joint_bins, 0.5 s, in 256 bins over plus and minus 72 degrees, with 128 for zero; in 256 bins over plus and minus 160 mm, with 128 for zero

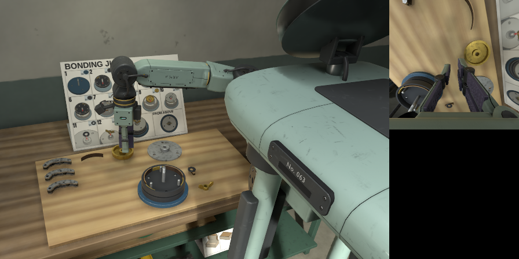R joints 21 103 -81 104 -75 96 13, 634 255 93, -1 -1 -100, 94 -34 -1, 16. Torso joints 612. Base. Camera -271 462 726, 77 -37 -52, -39 -92 8

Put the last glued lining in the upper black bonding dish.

106 124 121 96 120 128 87 34 128 128 128 128
